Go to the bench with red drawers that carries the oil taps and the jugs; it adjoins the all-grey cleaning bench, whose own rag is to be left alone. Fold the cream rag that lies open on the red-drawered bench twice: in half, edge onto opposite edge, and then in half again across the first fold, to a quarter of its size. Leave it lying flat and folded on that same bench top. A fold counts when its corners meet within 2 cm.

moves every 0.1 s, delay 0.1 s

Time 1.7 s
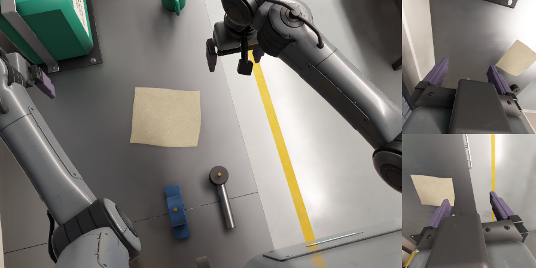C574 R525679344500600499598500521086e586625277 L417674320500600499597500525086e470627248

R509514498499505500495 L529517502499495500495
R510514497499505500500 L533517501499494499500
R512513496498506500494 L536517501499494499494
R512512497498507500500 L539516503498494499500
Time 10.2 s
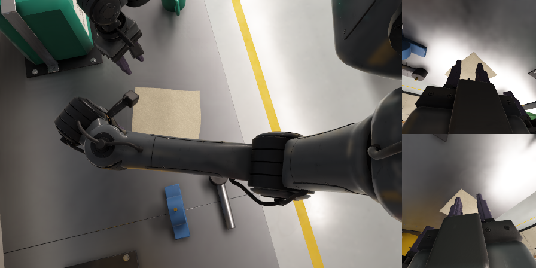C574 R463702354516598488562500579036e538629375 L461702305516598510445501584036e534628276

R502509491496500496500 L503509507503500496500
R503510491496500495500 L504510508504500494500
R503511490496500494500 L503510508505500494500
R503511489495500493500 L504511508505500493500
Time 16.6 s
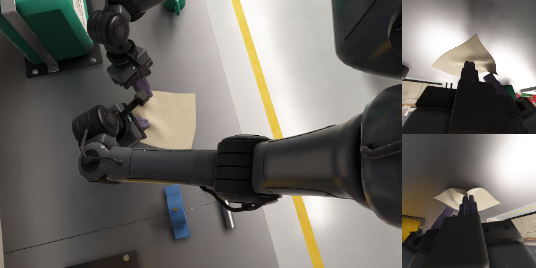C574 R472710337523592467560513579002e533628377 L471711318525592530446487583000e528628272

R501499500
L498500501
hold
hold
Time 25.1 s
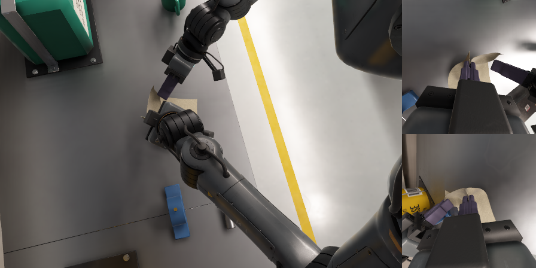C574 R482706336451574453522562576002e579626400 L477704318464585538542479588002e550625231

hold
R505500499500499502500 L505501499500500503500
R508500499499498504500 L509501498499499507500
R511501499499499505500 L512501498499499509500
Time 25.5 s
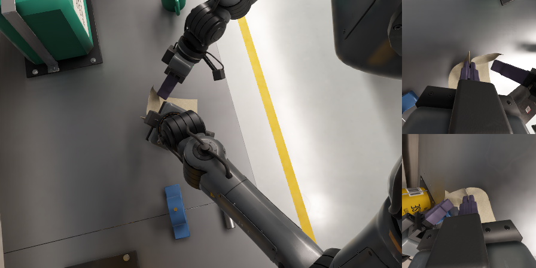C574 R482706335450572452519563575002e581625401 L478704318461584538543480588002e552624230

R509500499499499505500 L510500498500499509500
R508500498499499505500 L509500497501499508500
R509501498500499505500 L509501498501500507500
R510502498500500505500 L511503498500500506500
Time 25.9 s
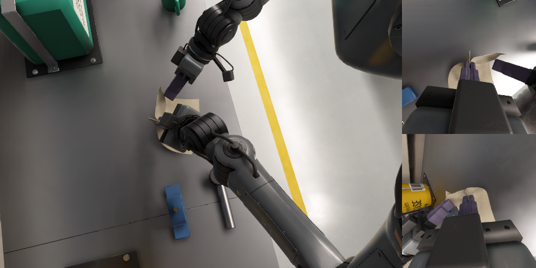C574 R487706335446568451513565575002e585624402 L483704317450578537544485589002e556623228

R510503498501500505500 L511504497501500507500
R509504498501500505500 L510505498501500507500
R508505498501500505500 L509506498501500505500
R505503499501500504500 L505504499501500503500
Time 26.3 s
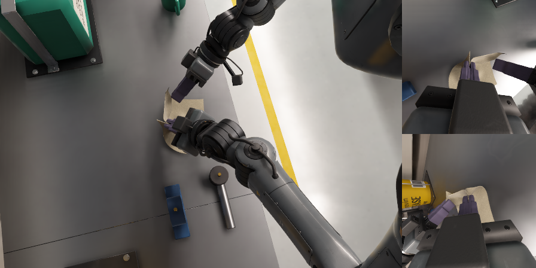C574 R491707334441564451508565576002e588623401 L487706316443573538545489589002e560623228

R502501499 L502501499
hold
hold
R498499502499500499500 L498499500499499500500
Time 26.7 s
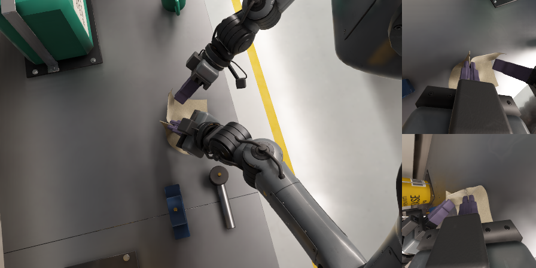C574 R492708334439563452506565576002e588623401 L488707316442571539545489589002e561623228

R496497504499500498500 L495498501497497499500
R495497506499500498500 L494497502497497499500
R495497505499500498500 L495497501497497499500
R495497504498500498500 L495497500497497499500
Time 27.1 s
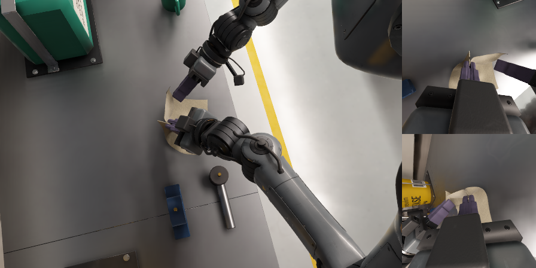C574 R490707335441564451508566575002e587623402 L486706316441573534542491590002e561624231

R495497506 L494497501497497499500
R496498507499500498500 L494497501497496499500
R496498507499500498500 L495497499496496499500
R495498507499501498500 L494498498496496499500
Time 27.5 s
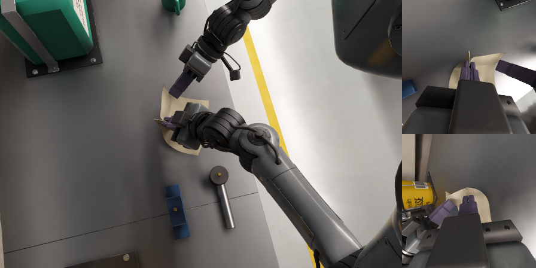C574 R488706337443564449509567573002e586623404 L484705317441576529537494593002e561625234

R495497505499501498500 L495497501497497499500
R495497505499500498500 L495497501497497499500
R496497504499500498500 L495497501497497499500
R498498502499500499500
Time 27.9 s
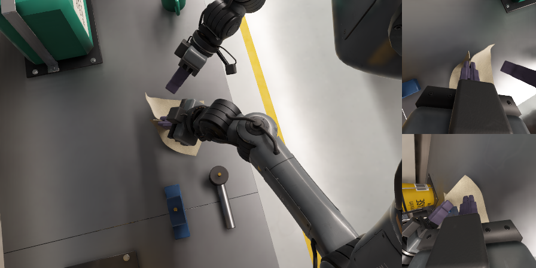C574 R486705340444565448512568572001e584623406 L482704317441578522533498595002e560627238

hold
hold
R500500500
hold
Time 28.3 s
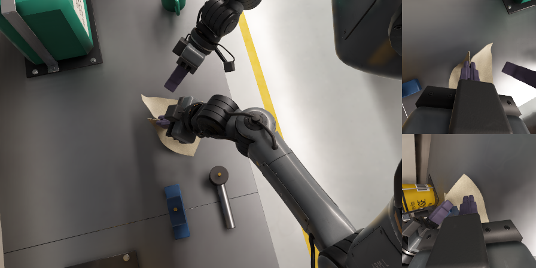C574 R486704340445565448512568572001e584623406 L482703317441578521532499595002e560627238

hold
hold
R493496498500502492507
R487493497500504485511
R484492496500504483500
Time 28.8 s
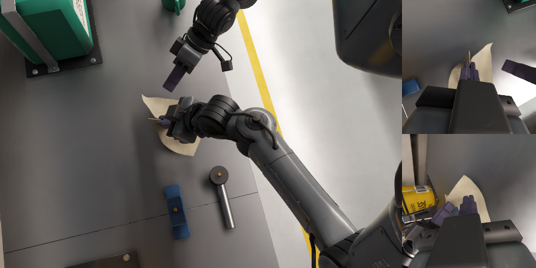C574 R483703339451571449522567571001e581624405 L482703317441578521532499595002e560627238

R487493496500504483518
R487494496500504483500
R487494496500504483506
R488495497501504484500
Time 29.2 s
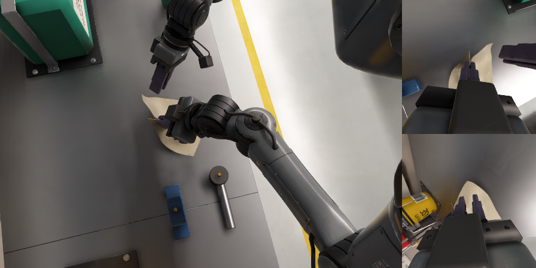C574 R477700338467581452543558569025e571628400 L482703317441578521532499595002e560627238

R490496497501504484506
R490496497500504485500
R490497497500504485506
R492498498500504485500
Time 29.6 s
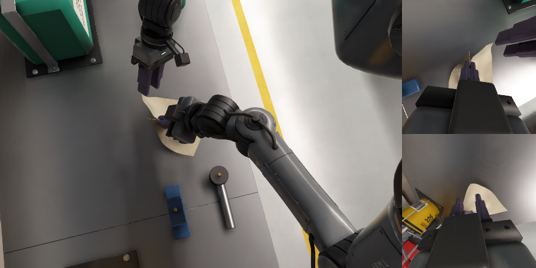C574 R472698336484587454560545566037e558631391 L482703317441578521532499595002e560627238

R493498498500503487500e468500484
R496499498500502492500e475499501
Re484498516
Re489497522
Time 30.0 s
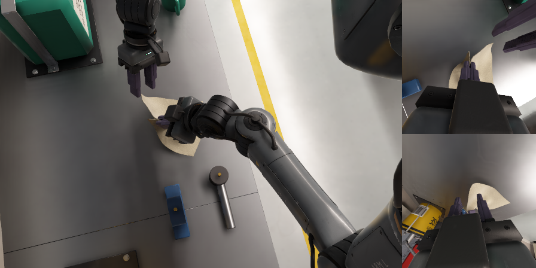C574 R470697336494589455568537564037e549631389 L481703317441578521532499595002e560627238

R501500499500499500503e485496530
R498499501500500496500e480495519
R497499499500503490500e473496502
R496499498500504488500
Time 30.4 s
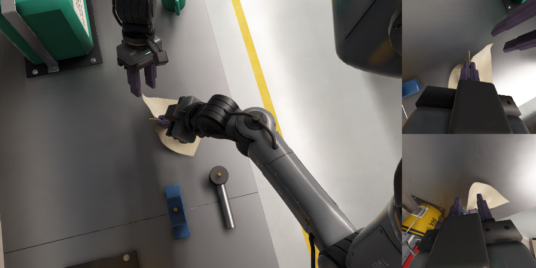C574 R470697336500589455571532563037e539629397 L482703317441578521532499595002e560627238

R497500498500503487500
R499501499500503487500
R500500498500503488500
R501502498500503488500
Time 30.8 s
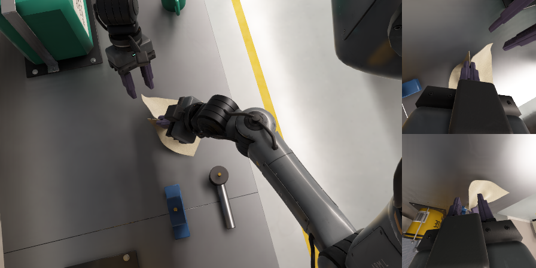C574 R469697335514588454579518559040e528626391 L482703317441578521532499595002e560627238

R500503498500502488500
R500504498500502489500e472488499
R500505497500503489500e472486501
R500506499501503489500e474486497
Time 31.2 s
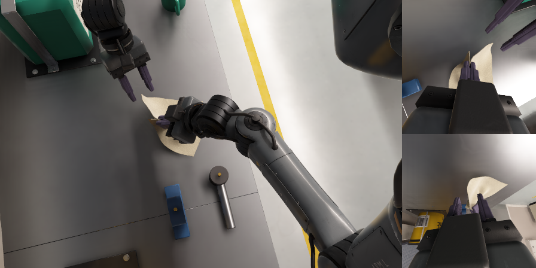C574 R469699334528584453583503555040e516621390 L482703317441578521532499595002e560627238

R500506498501503490500e475486492
R500507497500503491500e477485489
R500508498500502491500e475483487 Le497500499
R500505498500501493500
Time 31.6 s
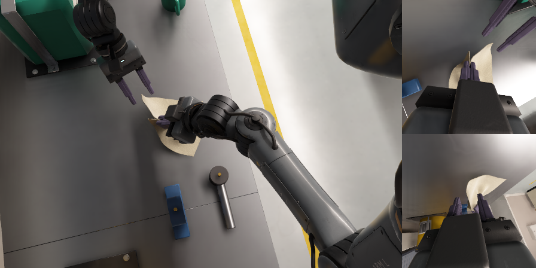C574 R469703333538579452585490552040e505614385 L482703317441578521532499595002e559626238

hold
hold
R501501501
hold
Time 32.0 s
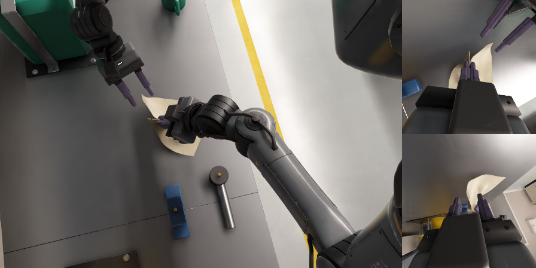C574 R469703333540578452585488551040e502612384 L482703317441578521532499595002e559627238

R500501500
R502504497
R505508494
R506510493
R506510494
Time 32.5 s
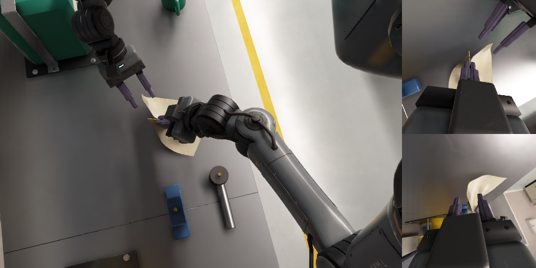C574 R471706331540578452585488552040e503613383 L482703317441578521532499595002e559627238

R505509494
R504508494500501500496
R503505496
R502503498
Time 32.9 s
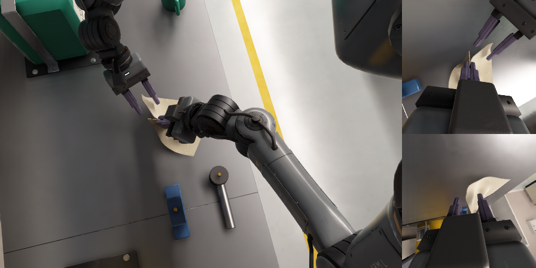C574 R473709328540578452585488551040e503613381 L482703317441578521532499595002e559627238

R501502499500500500506
hold
hold
R500500501500500500491
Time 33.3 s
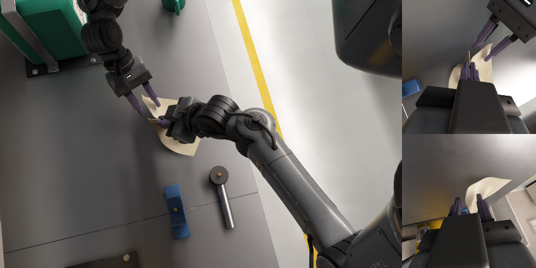C574 R473710328540578452585488551036e503613381 L482703317441578521532499595002e559627238

hold
R500500500500500500491
hold
R500500500500500500492
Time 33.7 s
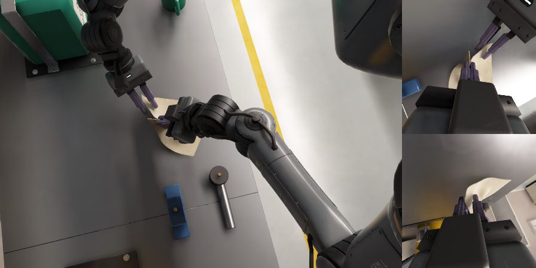C574 R473710328540578452585488551018e503613381 L482703317441578521532499595002e559627238

hold
R500500500500500500495
R500500500500500500495
hold
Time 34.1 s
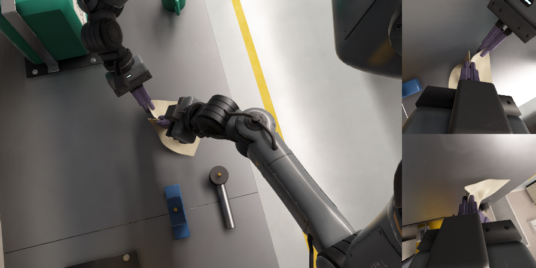C574 R473710328540578452585488551002e503613381 L482703317441578521532499595002e559627238

hold
hold
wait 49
R501499501504506501500
R502497502508512501500
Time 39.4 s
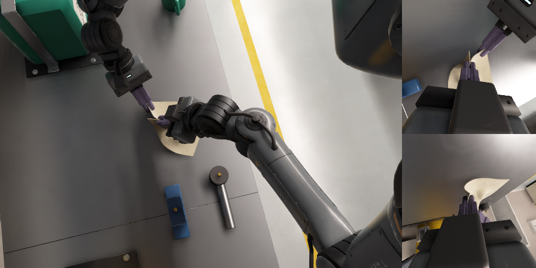C574 R473710328539579452586487550002e507616382 L481703317441578521532499595002e559627238

R505497502508514500500 L501500500
R503497501508514501500
R502497501508513501500 L499499500
R503497502507512500500 L500499500
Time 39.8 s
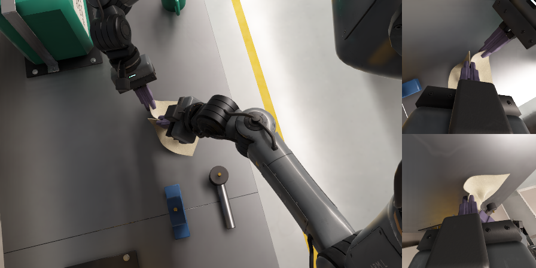C574 R475708329528585456594484529002e521624386 L481703317441578521532499595002e559627237

R502497502507511500500e525510495
R503498502507511501500e527510490 L499499499
R503498501506510501500e525508490 L501499499
R502497501505509500500e521505489 L500499500499500500528
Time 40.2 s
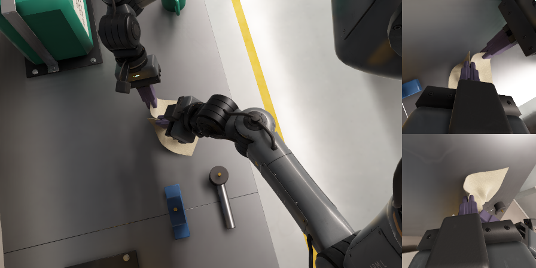C574 R476707330520590461598482510002e532628383 L481703317441578521532499595002e559627237

R502497502505508500500e518504491
R502498501504507501500e517503493 L500499500
R502498502504506501500e514503494
R502497501503505500500e511502494 L501499500
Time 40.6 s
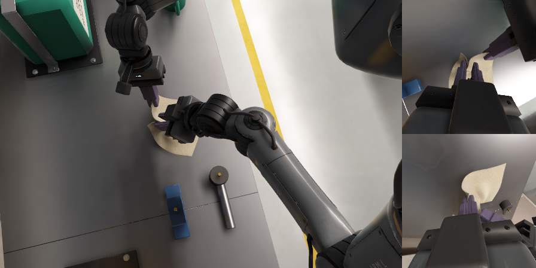C574 R477706331515592465598482497002e539629379 L481702317441578520532500595030e559627237

R501497501502504500500e509501494
R501498501502503500500e508501495 L500499500
R501498501e507501495 L501498500
R501498501e506500494 L501497499501500500500
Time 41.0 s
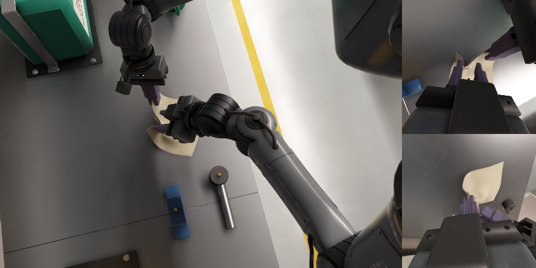C574 R477705331514594467598483491002e543630377 L482702317441578520532500595030e559627237

R500498501e505500494 L502496498502500500500
R501498501e505500495 L503493496503500500500
R501497501e505500495 L504491494503500500500
R501498500e505500494 L505489493504500500500
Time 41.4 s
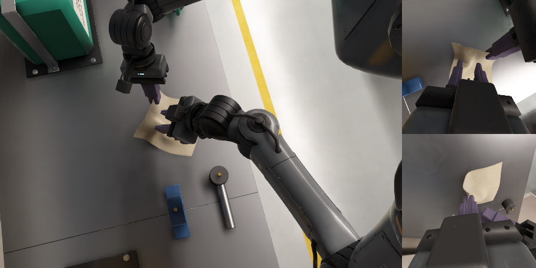C574 R478704332514594467598483491002e545629374 L483699315441578522532497595030e561625233

R500498501e505500495 L505488493505500500500
Re504500496 L506489493505500500500
R500499500 L503493496
L501497498501500500500
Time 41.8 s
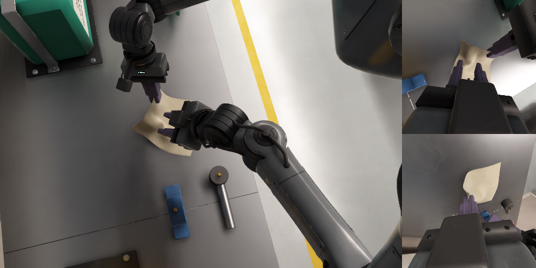C574 R478703332514594467598483491002e546629372 L485694312441576528532490594030e563622227

hold
hold
hold
L496500498498504499503
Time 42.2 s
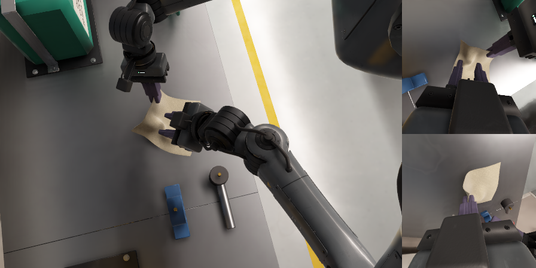C574 R478703332514594467598483491002e546629372 L485694312441576528532490594030e563622227

L493500496496509498506
L491500495495512497500
L492500496495512496509
L493499496495512497500
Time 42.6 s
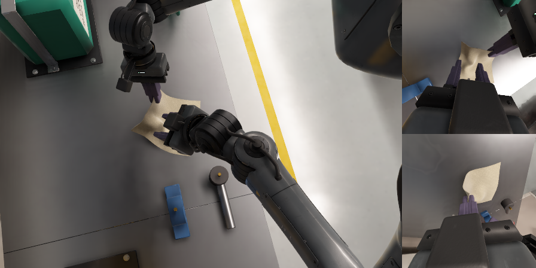C574 R478703332514594467598483491002e546629372 L482694311448580531544494590039e557620222

L492499497495513497500
L492500497495514497500
L492500497496515497500
L492500497496515496500
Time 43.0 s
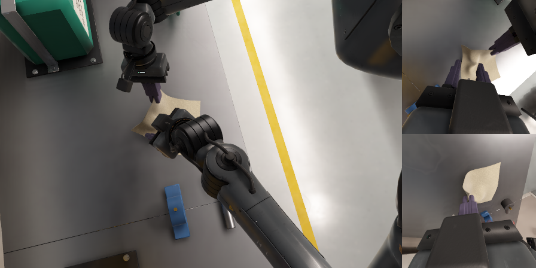C574 R478703332514594467598483491002e546629372 L479694309458584534562499579039e550619219

L492500497496515496500
L493500498496516497500
L493500498497516497500
L493500498497516497500
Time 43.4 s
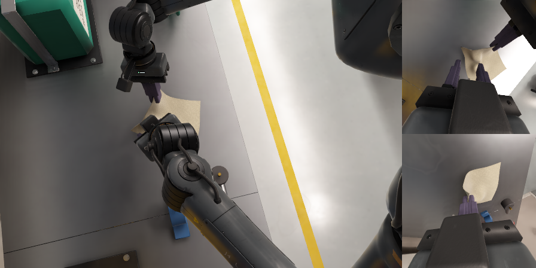C574 R478703332514594467598483491002e546629372 L476694308471588537579500562039e541619220

L493499499498517497500
L494500499498517497500
L493500498498517497500
L493500498499517497500
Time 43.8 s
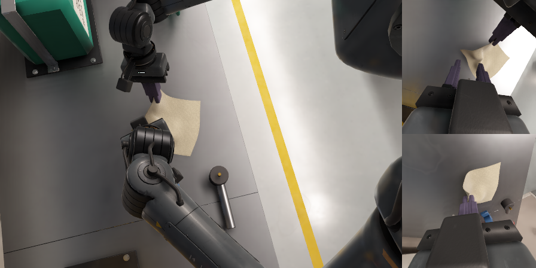C574 R478703332514594467598483491002e546629372 L472694307485590540592498540039e530618222

L493500499500517497500
L493501500500518497500
L492501500501518498500
L491501501501517498500
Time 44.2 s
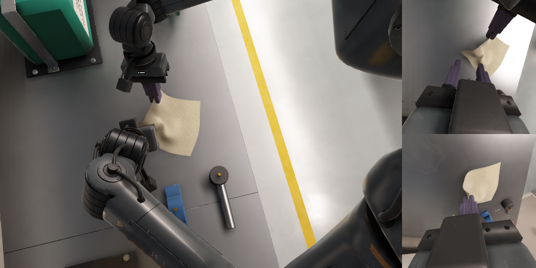C574 R478703332514594468598483491002e546629372 L469694307499591542599495513039e519616226

L492502501501517497500
L491503502502517498500
L491503503503517498500
L492504503503517498500
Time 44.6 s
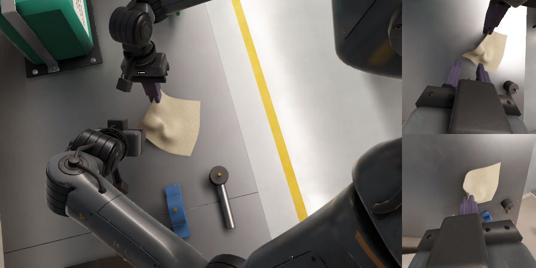C574 R478703332514594467598483491002e546629372 L465695307514589543599491487039e508613233

L492504504504517498500
L493504504504516498500
L494504503504515498500
L495504503505515498500
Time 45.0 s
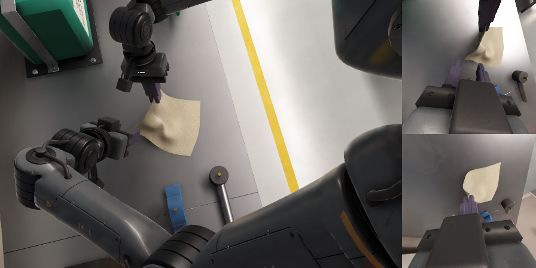C574 R478703332514594467598483491002e546629372 L462697309527586543592490461039e497609243

L497504503505515498500
L499504503505515498500
L500504502505514498500
L501504502504510498500
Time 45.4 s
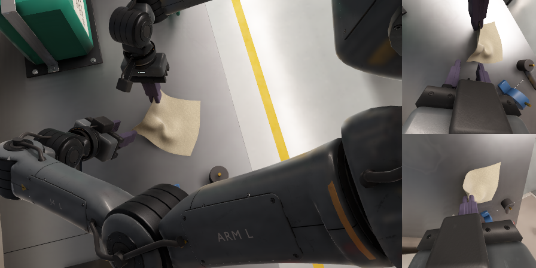C574 R478703332514594467598483491002e546629372 L461699310540581542580491440039e487603257

L501503501503506499500
L503504502503505499500e492490523
L503504502502505499500e493489525
L499502501502505500500
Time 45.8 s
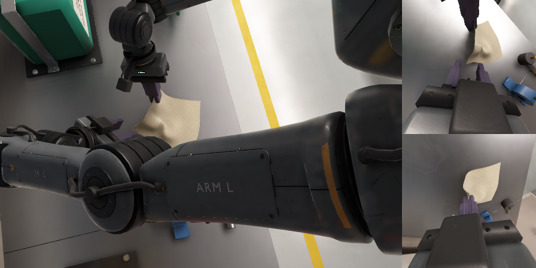C574 R478703332514594467598483491002e546630372 L462701311546578542573493432039e483598269

L499503500503506500500
L500504500504507500500
L503504501504508499500
L506506502504509498500
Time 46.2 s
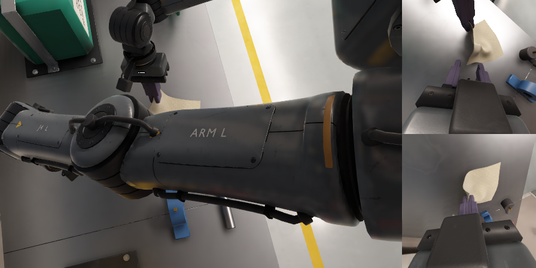C574 R478703332514594467598483491002e546629372 L462702312550576541566497425039e483597275

L507506503505509498500
L505504501504506499500
L502502499
hold
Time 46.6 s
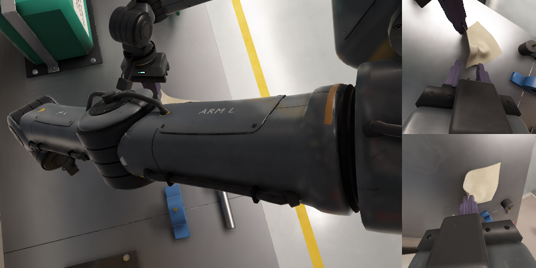C574 R478703332514594467598483491002e546629372 L464703312557572540557500418039e484597277

hold
L503504502
L506507504
L507509506
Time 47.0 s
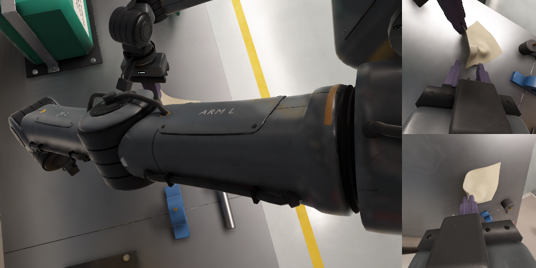C574 R478703332514594467598483491002e546629372 L465705313557572540557500418039e485598278

L506509505500500500503
L506508505
L505507504500500500491
L503505503
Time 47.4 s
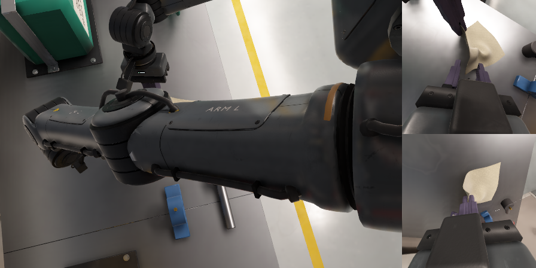C574 R478703332514594467598482491002e546629372 L468708315557572540557500418039e487601280

L502503502500500500481
L502502501
hold
L500501500
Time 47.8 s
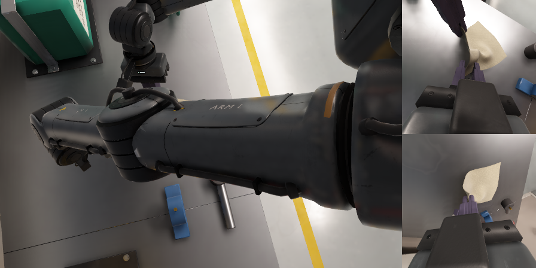C574 R478703332514594467598483491002e546629372 L469710316557572540557500418020e488601280

L500501500500500500490
L500500500
hold
hold
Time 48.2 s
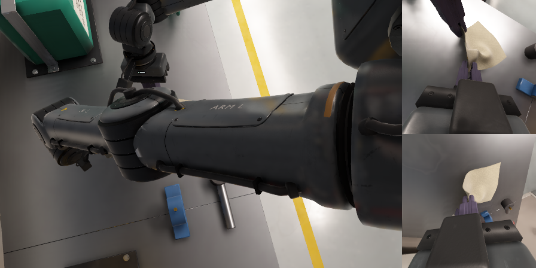C574 R478703332514594467598483491002e546629372 L469710316557572540557500418010e488602280

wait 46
L500500500500500500495
L500500500500500500495
L500500500500500500495
hold
hold
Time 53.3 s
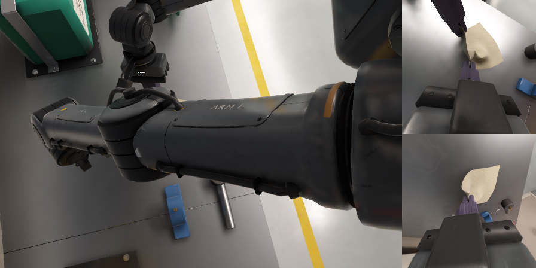C574 R478703332514594467598483491002e546629372 L469710316557572540557500418002e488602280

hold
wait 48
R500498500500501500500 L501499499498497501500e495496493
R501497500500502500500e506499495 L502497499496495501500e491493489
R501497500500502500500e507499494 L502495498494494501500e492494485
